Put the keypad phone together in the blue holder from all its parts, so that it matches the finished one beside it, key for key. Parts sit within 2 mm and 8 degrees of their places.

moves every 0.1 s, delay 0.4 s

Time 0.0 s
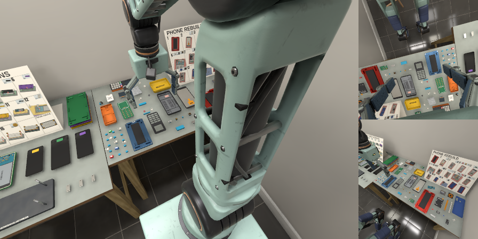C552 R479601351501600500411500455138e513495278

hold
B504497500
B514491500
B526482500
B536475500
B541472500
B540472500
B534476500
B525483500
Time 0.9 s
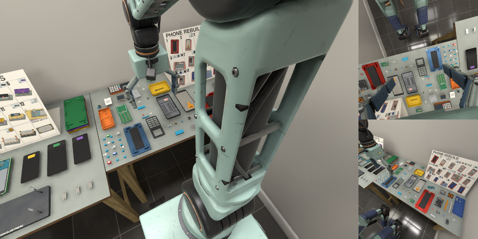C552 R479601351501600500411501455138e513495279

B511492500
hold
hold
hold
hold
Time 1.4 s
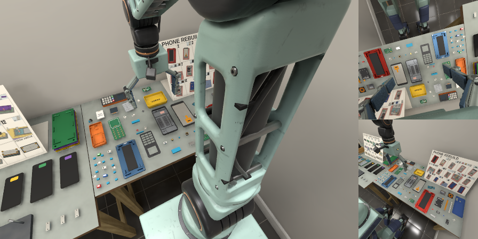C552 R479601351500600499411500455138e512495277

hold
R495504498
R489509496500500500491
R482515493
R476520490500500500484
R472524488
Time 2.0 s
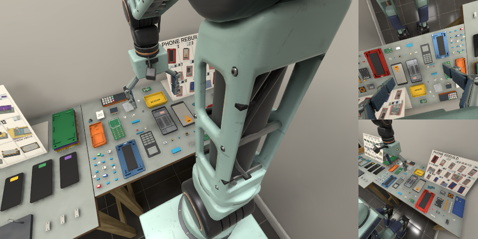C552 R479601351501600500411500455138e513495278

R469526488500500500492
R469526488
R469527488500500501490
R469526487
R468526487500500501490
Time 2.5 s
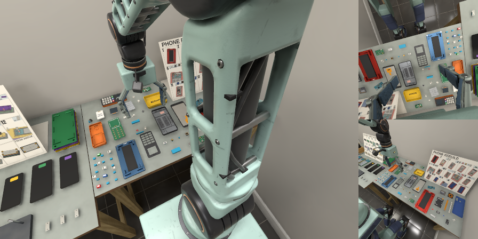C552 R470608347501600499411500455122e509496282

R468526487
R469527487501500500491
R468526487
R468525487500500501493
R471523488
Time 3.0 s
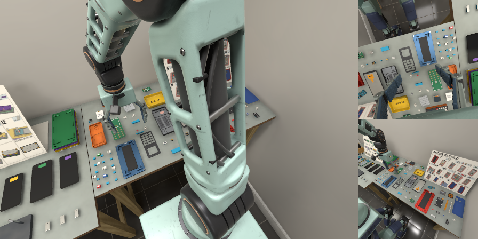C552 R451624340501600499410500455101e499500291

R476519490
R482514493
R489509496
R495504498
R499501500500500501503
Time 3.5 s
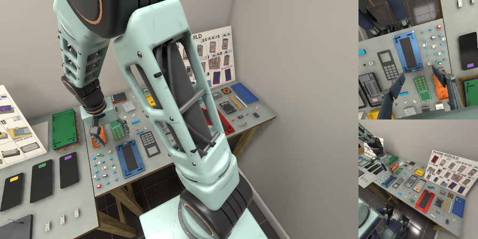C552 R434638333501600499410501456087e485507297

R501500500500500500503
R501500500500500500503
R500500500500500500495
hold
hold
